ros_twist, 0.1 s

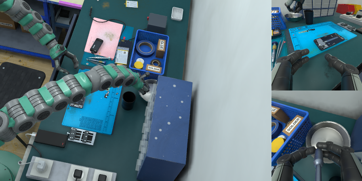R 963 85 76, 62 17 -77, 10 -99 -13, 2, tips 0 -10 130, 12 7 131, -12 11 131. L 611 279 51, 47 -72 -52, -84 -54 0, 40, tips 0 29 145, 12 -28 146, -12 -28 147. Camera 455 -762 1531, 26 48 -84, 95 -29 13

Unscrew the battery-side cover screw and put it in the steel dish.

right_twist: {linear: {x: 0.022, y: -0.002, z: -0.042}, angular: {x: 0.05, y: 0.11, z: -0.09}}
right_gripper: {position: 0.000}
right_thumb: {thumb_x: 0.000, thumb_y: 0.000, thumb_z: 0.000}
right_index: {index_x: 0.000, index_y: 0.000, index_z: 0.000}
right_middle: {middle_x: 0.000, middle_y: 0.000, middle_z: 0.000}
left_twist: {linear: {x: 0.000, y: 0.000, z: 0.000}, angular: {x: 0.00, y: 0.00, z: 0.00}}
left_gripper: {position: 0.040}
left_thumb: {thumb_x: 0.000, thumb_y: 0.000, thumb_z: 0.000}
left_index: {index_x: 0.000, index_y: 0.000, index_z: 0.000}
left_middle: {middle_x: 0.000, middle_y: 0.000, middle_z: 0.000}
